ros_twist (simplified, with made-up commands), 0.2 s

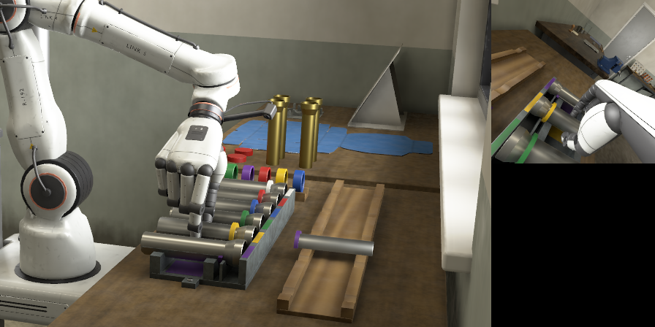R 385 -109 51, 1 -6 -100, 0 -100 6, 22, tips 22 37 177, 21 96 178, 10 64 89, -14 61 79, -31 59 72. Camera 750 -1450 495, -20 95 -23, 97 22 5

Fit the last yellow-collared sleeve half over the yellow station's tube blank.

twist: {linear: {x: 0.000, y: 0.000, z: 0.000}, angular: {x: 0.00, y: 0.00, z: 0.00}}
gripper: {position: 0.024}
thumb: {thumb_x: -0.001, thumb_y: -0.023, thumb_z: 0.003}
index: {index_x: -0.002, index_y: 0.023, index_z: 0.003}
middle: {middle_x: 0.000, middle_y: 0.000, middle_z: 0.000}
ring: {ring_x: 0.000, ring_y: 0.000, ring_z: 0.000}
little: {little_x: 0.000, little_y: 0.000, little_z: 0.000}
